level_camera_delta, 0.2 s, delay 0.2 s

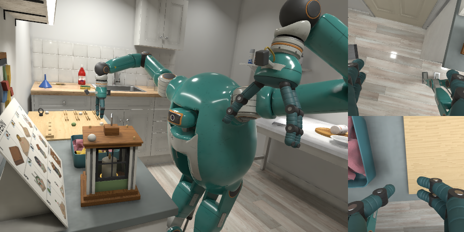R -357 316 1209, 0 100 -1, -43 1 90, 35, tips 0 -26 145, 12 25 147, -12 25 146. L 179 113 452, -24 95 -18, -60 0 80, 126, tips 0 75 145, 12 -74 147, -12 -74 147. Base. Camera 451, 2 23 97, 100 -10 0

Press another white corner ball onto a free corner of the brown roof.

R474529602500500500499t500500500i500499500m500500500 L500500500500500500500 B500500500
